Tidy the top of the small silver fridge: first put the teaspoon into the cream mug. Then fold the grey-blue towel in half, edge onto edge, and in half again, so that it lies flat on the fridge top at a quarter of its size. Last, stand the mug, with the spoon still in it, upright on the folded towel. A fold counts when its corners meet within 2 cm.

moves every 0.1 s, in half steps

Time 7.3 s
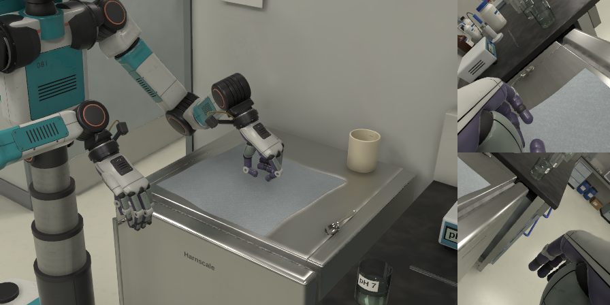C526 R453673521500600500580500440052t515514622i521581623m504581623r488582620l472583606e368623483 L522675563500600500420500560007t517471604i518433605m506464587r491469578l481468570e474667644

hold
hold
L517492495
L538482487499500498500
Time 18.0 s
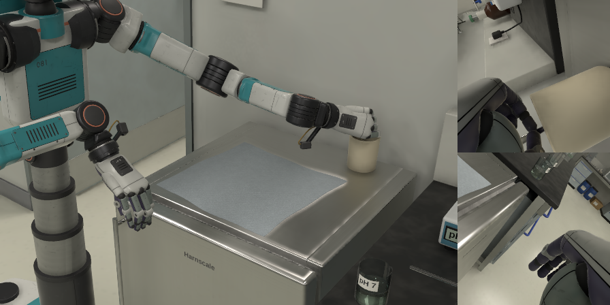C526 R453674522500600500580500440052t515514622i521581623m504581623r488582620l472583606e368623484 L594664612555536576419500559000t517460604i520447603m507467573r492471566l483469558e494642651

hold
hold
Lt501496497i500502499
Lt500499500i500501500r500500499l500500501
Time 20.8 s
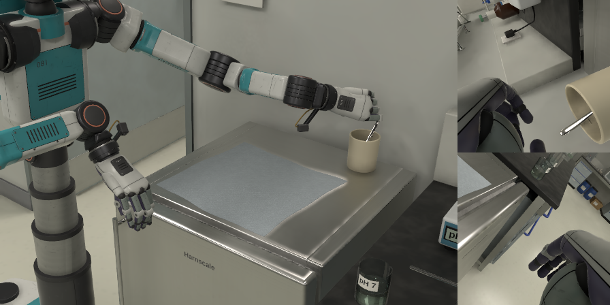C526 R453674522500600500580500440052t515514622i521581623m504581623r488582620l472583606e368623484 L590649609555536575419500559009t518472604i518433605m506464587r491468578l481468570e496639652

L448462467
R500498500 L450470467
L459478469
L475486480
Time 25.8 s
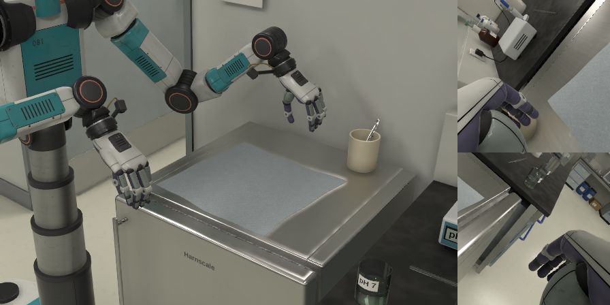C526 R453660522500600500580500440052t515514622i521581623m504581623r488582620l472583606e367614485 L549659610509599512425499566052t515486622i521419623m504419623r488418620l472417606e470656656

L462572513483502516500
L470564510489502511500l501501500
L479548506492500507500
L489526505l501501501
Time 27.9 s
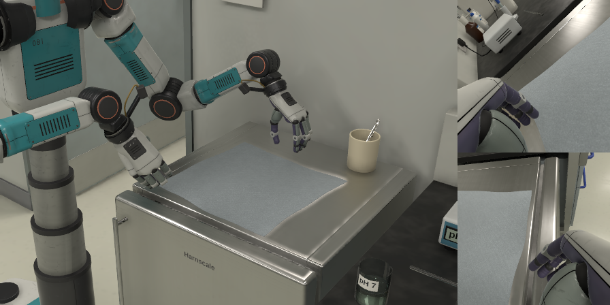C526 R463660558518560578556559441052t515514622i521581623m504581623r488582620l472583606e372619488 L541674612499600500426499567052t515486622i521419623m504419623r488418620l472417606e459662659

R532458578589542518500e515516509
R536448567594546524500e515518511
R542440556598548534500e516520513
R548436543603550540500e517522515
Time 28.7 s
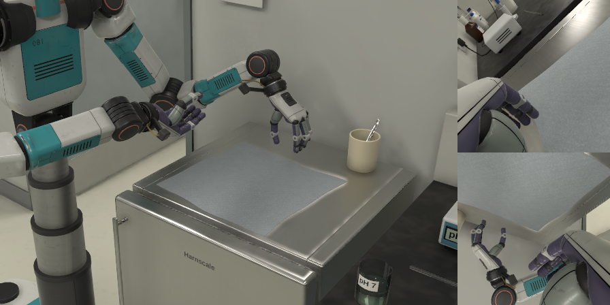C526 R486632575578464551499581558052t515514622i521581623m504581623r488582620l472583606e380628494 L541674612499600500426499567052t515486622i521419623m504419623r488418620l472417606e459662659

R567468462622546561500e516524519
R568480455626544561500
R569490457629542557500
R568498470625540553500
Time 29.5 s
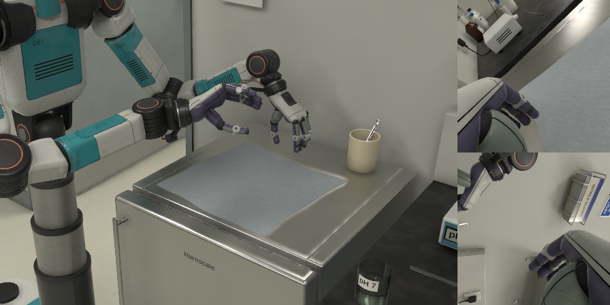C526 R514635561589537474545436562052t515514622i521581623m504581623r488582620l472583606e396637507 L541674612499600500426499567052t515486622i521419623m504419623r488418620l472417606e459662659

R523552540542534539500e563500548
R513558547530530542500e562498550
R500572548536532546500e555500551
R487576548541534548500e551500551
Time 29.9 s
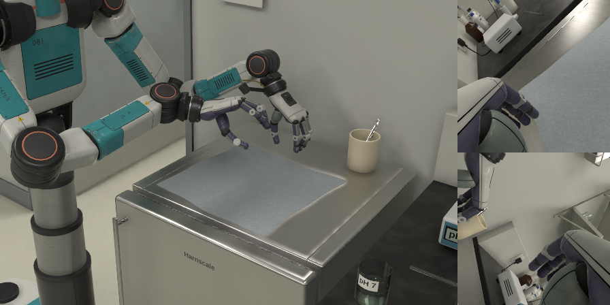C526 R517650570564571472576441527052t515514622i521581623m504581623r488582620l472583606e409638518 L541674612499600500426499567052t515486622i521419623m504419623r488418620l472417606e459662659

R475574551539534547500e545500551
R466568549533534545500e537500550
R460556534529536540500e528504543
R459540500527542534500e509514529
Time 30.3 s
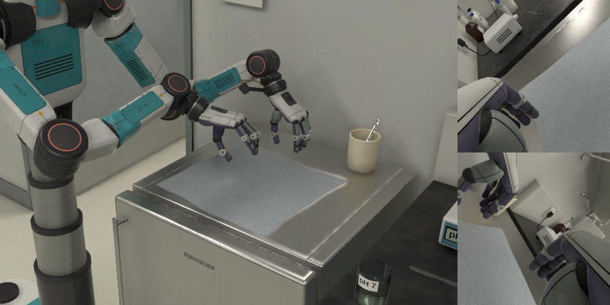C526 R509666580530593482594468491052t515514622i521581623m504581623r488582620l472583606e417638528 L541674612499600500426499567052t515486622i521419623m504419623r488418620l472417606e459662659

R462526459526546526500e488524513
R464518433523548519500e476528503
R464516428518544517500e471528499
R467514436514540514500e474524500
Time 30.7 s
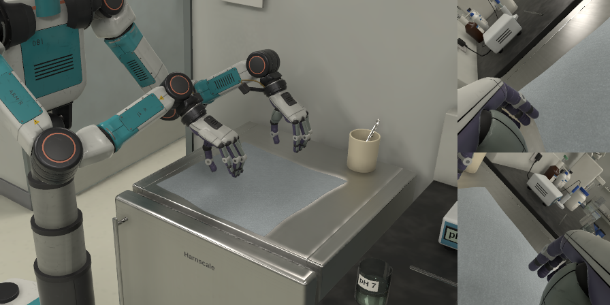C526 R500671568510599492588488455052t515514622i521581623m504582623r488582620l472583606e412644529 L541674612499600500426499567052t515486622i521419623m504419623r488418620l472417606e459662659

R469514446512534513500e476520499
R471512456511528511500e480516499
R476510467507520508500e485514500
R482508477504514505500
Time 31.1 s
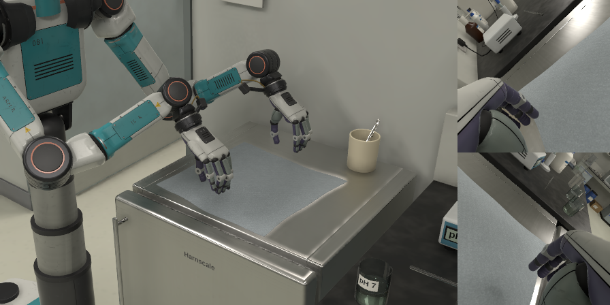C526 R494673559502600499578498437052t515514622i521581623m504582623r488582620l472583606e408648529 L541674612499600500426499567052t515486622i521419623m504419623r488418620l472417606e459662659

R490504487502510504500
R495500493
hold
hold
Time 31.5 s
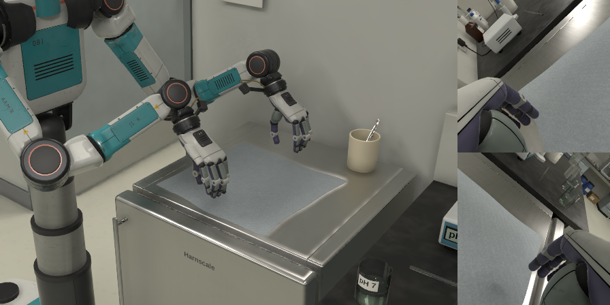C526 R492674557499600500574501433052t515514622i521581623m504581623r488582620l472583606e407648529 L541674612499600500426499567052t515486622i521419623m504419623r488418620l472417606e459662659

R501514502 L497516499
R501530502 L497532497
R501542502 L498540494
R502542499 L498540496
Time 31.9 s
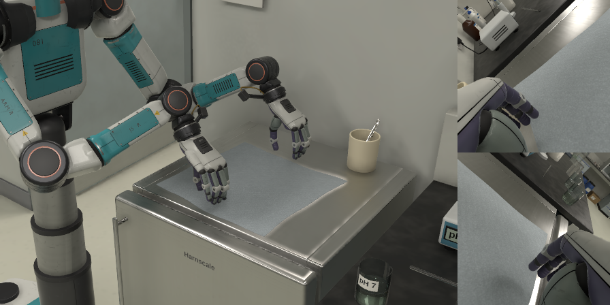C526 R492680557499600500574501433052t515514622i521581623m504582623r488582620l472583606e405650530 L541680611499600500426499567052t515486622i521419623m504419623r488418620l472417606e457663659

R502534499 L499534498
R500524500 L499526498
R500518500 L498518501
R498514501 L498514501
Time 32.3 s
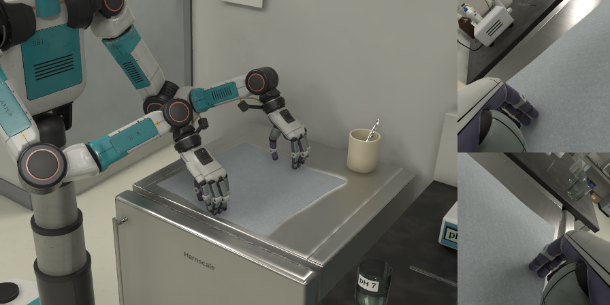C526 R493686557500600500574501433052t515514622i521581623m504581622r488582620l472583606e404652531 L541686611499600500426499567052t515486622i521419623m504419623r488418620l472417606e455665659

R498510501 L500508500
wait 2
Rm500499501
Rt500501500i500497500r500499500l500498500 Lt500498500m500502500r500501500l500502500
Rt500504500i500494500m500496500r500495500l500495501 Lt500495500i500504500m500505500r500505500l500505501
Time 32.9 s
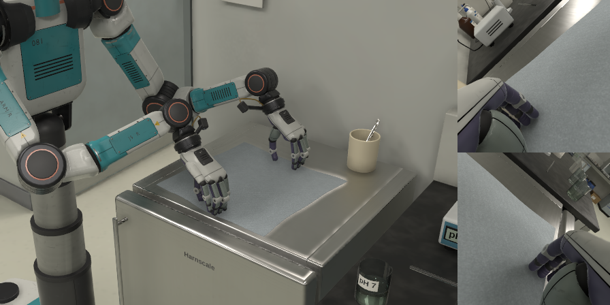C526 R493686557500600500574501433052t515514622i521581623m504581623r488582620l472583606e404652531 L541686611499600500426499567053t515486622i521419623m504419623r488418620l472417606e455665659

Ri500494500m500495500l500497501 Ll500503501
Ri500495500r500495500 Lm500505500r500505500l500501500
Ri500496500m500495500r500494500l500498500 Li500504500m500505500r500506500l500503500
Ri500496500r500494500l500496501 Li500505500m500505500r500506500l500504501
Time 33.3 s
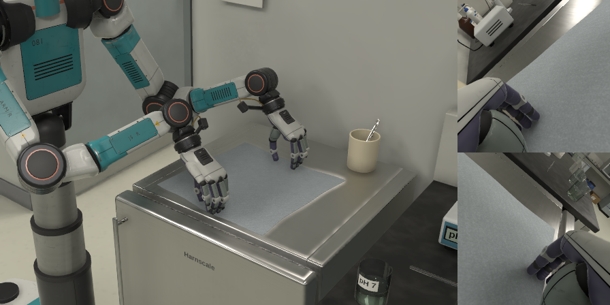C526 R493686557500600500574500433044t514516622i521573623m504577623r488575620l472579607e404652531 L541686611499600500426499567045t515484622i521423623m504425623r488425620l472421607e455665659

Rt501504500i500496500m500496500r500494500 Lt500496500i500506500m500505500r500506500l500504501
Rt501504500i500496500m500496500r500494500l500494501 Lt500496500i500506500m500505500r500506500l501506501
Rt500505500i500496500m500496500r500494500l500496500 Lt500495500i500506500m500504500r500506500l501506500
Ri500496500m500496500r500494500l500496500 Lt500495500i500506500m500504500r500506500l500504500
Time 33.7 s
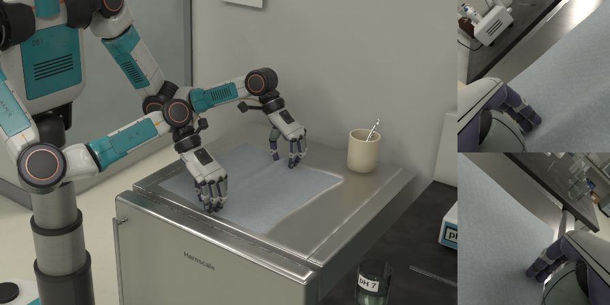C526 R493686557500600500574500433038t515518622i521568623m504573622r488567620l472572608e404652531 L541686611499600501426499567036t515482622i521431623m504430623r488433620l473429608e455665659

Rt500505500i500496500m500496500r500494500 Lt500494500i500506500m500504500r500506500l500503500
Rt500505501i500496500m500496501r500494500l500497500 Lt500494500i500507499m500504500r500506500l500505500
Ri500495500m500496501r500494500l500495500 Lt500494500i500506499m500504500r500506500l500505500
Rt501506500i500495499m500496500r500494500l500495500 Lt500494500i500504499m500504500r500506500l500505500
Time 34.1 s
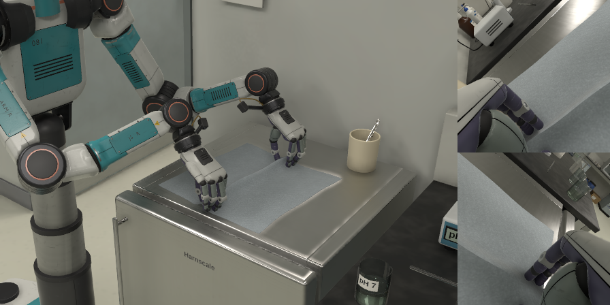C526 R493686557500600501574501433030t514520622i521563623m504568623r488559620l472568608e404652531 L541686611499600501426499567025t515477622i521439622m504435623r488441620l472434608e455665659

R499512498t501507500i500495499m500495500r500494500l500495500 Lt500494500m500504501r500506500l500505500
Rt501507500m500495500r500494500l500495500 Lt500494500m500504500r500506500l500505500
Rt500507500i500499500m500495500r500494499l500495500 Lt500494500i500499500m500505500r500506499l500506500
Rt500502500m500495500r500494499l500494500 Lt500494500m500505500r500506499l500506499
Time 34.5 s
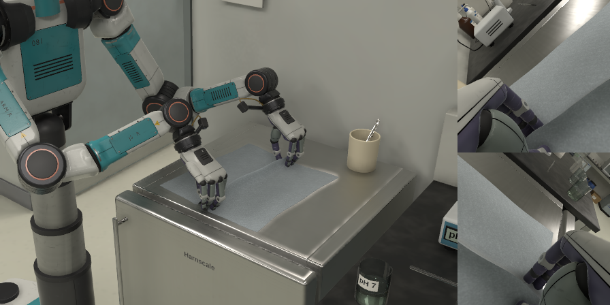C526 R493686557500600501574501433020t515525622i521559622m504562623r488552620l472562608e404652531 L541686611499600501426499567015t515471622i521441622m504441623r488448620l472440608e455665659

Rm500495500l501494499 Lt500494500m500505500l500506499
Ri500496499m500495500l501494499 Lt500494500m500505500
Rm500495500 Lt500495500m500504500l500501500
Ri500496499m500495500l500499500 Lt500495500i500495501m500505500
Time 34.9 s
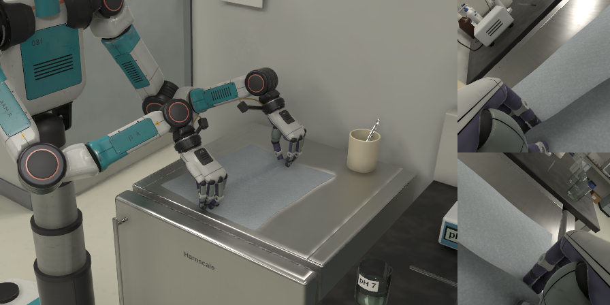C526 R493686557500600501574501433015t515525622i521556621m504555623r488548619l473555607e404652531 L541686611499600500426499567007t515465622i521440622m504447623r487451619l472446607e455665659

Rm500495500 Lt500499500m500505500l500502500
Ri500497499m500495500l500499500 Lm500505500l500504499
Ri500497499m500495500l500496499 Lt502487495i500505499m500503498r500496500l501499500
Rl500496499 Lt503475489i500512497m500505496
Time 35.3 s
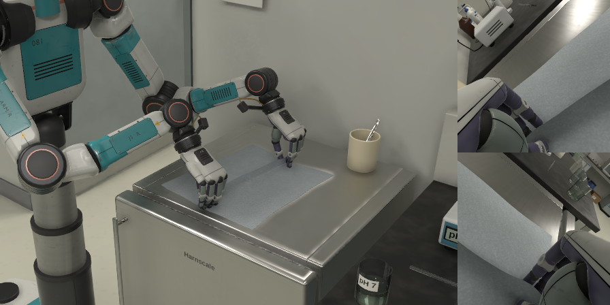C526 R493686557500600501574501433010t515526622i521552620m504549623r488548619l472553607e404652531 L541686611500600500426499567004t515463622i521437623m504451623r488451619l472448606e455665659

Rl500497499 Lt505467483i499517495m500507495
Lt504471484
Ri500499500
Lm503509496r500501500l500501500
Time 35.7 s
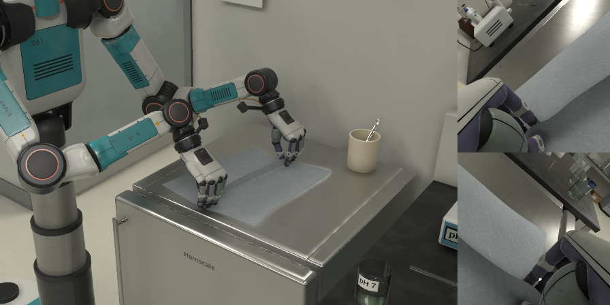C526 R493686557500600501574501433009t515526622i521552620m504547623r488548619l472550606e404652531 L541686611500600500426500567000t515457620i520443621m502449622r487448619l473445607e455665659

Ri500498499 Lt504473485m503510496
Rt501509499m500499500 Li500511496
Rt502522494i499493497m501496498
Rt504532487i499488495m501493496 Lt503473484i500512496l500501500
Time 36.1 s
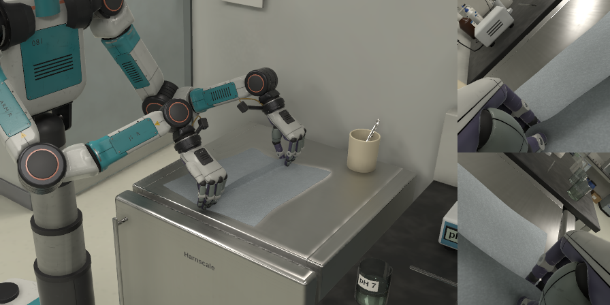C526 R493686557500600501574501433001t515531621i521549619m504546622r488548619l472550606e404652531 L541686611500600500426500567000t516457620i521443621m506449623r487449619l473446607e455665659

Rt504532485i499486494m501492495
hold
Ri501487494
Rt504531485i500486493 Lt503472484m499511494r500501500
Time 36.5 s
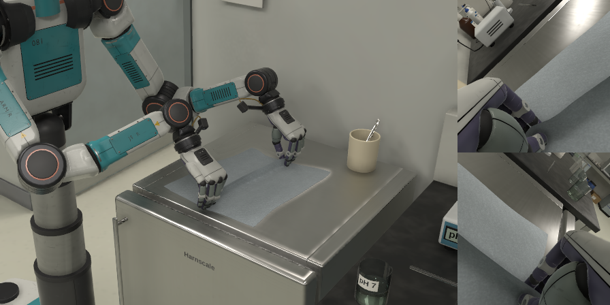C526 R493686557500600501574501433000t515533621i520547619m503546622r488548619l472550606e404652531 L541686611500600500426500567000t517457620i522444621m506449623r487449619l473447607e455665659

Rt504532485m502492496
hold
Rt504532484i498485492 Lm503510495
Rt504532484
hold
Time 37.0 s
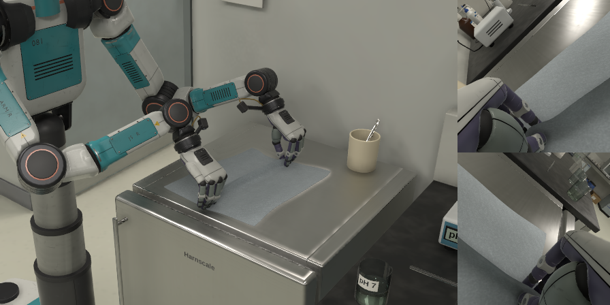C526 R493686557500600501574500433000t515534621i521548619m504546622r488548619l472550606e404652531 L541686611500600500426500567000t516457620i522443621m502450623r487450619l473447607e455665659

R499508498 L501504502e497502493
R499494498 L501490502
R499476498 L503472501
R501458497t504533484 L502456499l500501500
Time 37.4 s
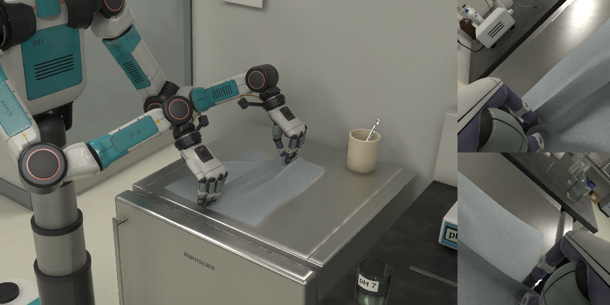C526 R493684557499600500574501433000t516534621i522548619m504546623r488548619l472550606e404652531 L541684611499600500426499567000t516456620i522443622m502450623r487450619l473447607e455664658

R501448497e514482488 L502448499499500498500i498513495
R508444493497500497500e518478486 L509444494497500497500m503510495
R516442485495498493500e518476486 L515440490495498493500
R522440480493498492500 L520440485494498491500
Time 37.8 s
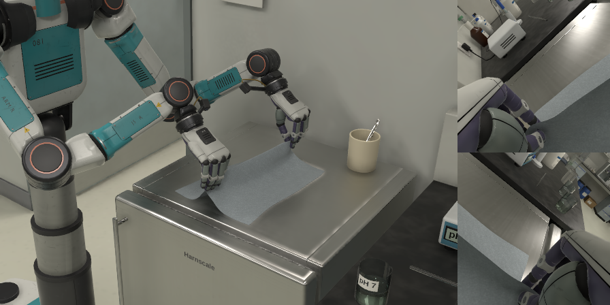C526 R495671555503600498575497434000t516535622i522549619m504547623r488548619l472550606e408647528 L543670609503600498425504566000t516454620i520441622m502450623r488450619l472448607e460662657

R527438476493498492500 L523440482492498490500i500515495
R530440473492498490500 L527440481492498490500
R532442472491498489500 L528442480492496490500
R535446470491496489500 L530446479491496489500m503510495
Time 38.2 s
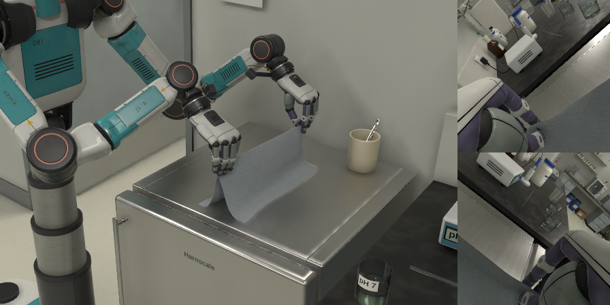C526 R503658549510599492575487436000t516535622i522549619m504547623r488548619l472550606e412641526 L549657604510599492424513564000t517454620i521441622m502451623r488450619l472448607e466659653

R541450468491494489500 L534450477488496487500
R544458465488494487500e517468482 L537456479488496487500r500501500
R546462464488494487500 L537462479490494487500
R541470468491496489500 L533468480491494489500
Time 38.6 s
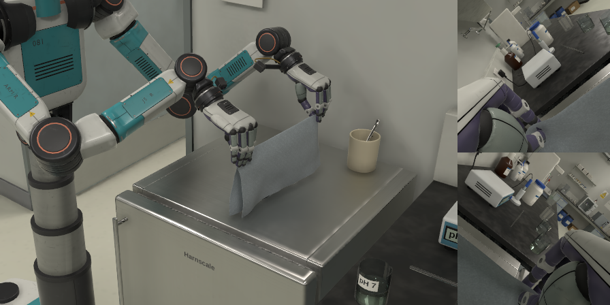C526 R513649541519597485576476440000t516535622i522549619m504547623r488548619l472550606e416635523 L558648599520597484424525560000t517454620i521441622m502451623r487450619l472448607e471656649

R533476474494496490500 L526476485494496491500
R517488484 L514488492496498495500
L504496498
hold
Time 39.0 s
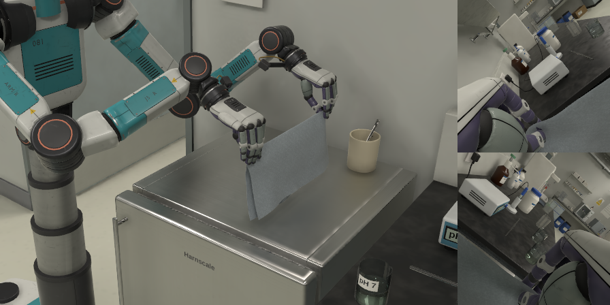C526 R516646539523596483576472442000t516535622i522549619m504547623r488548619l472550606e417633522 L560646597522596482424529558000t517454620i521441622m502451623r487451619l472448607e472655646

hold
hold
hold
hold
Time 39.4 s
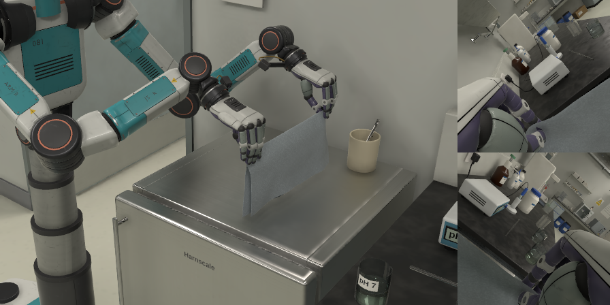C526 R516646539523596483576472442000t516535622i522549619m504547623r488548619l472550606e417633522 L560646597523596482424529558000t517454620i521441622m502451623r487451619l472448607e472655647

hold
hold
hold
hold
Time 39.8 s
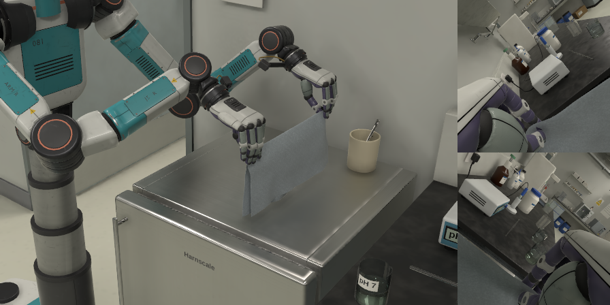C526 R516646539523596483576472442000t516535622i522549619m504547623r488548619l472550606e417633522 L560646597523596482424529558000t517454620i521441622m502451623r487451619l472448607e472655647

hold
hold
hold
hold
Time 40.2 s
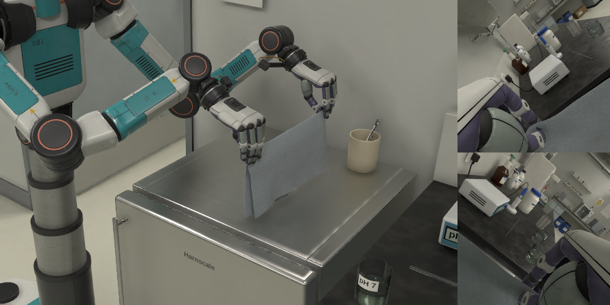C526 R516646539523596483576472442000t516535622i522549619m504547623r488548619l472550606e417633522 L560646597523596482424529558000t517454620i521441622m502451623r487451619l472448607e472655647

hold
hold
hold
hold
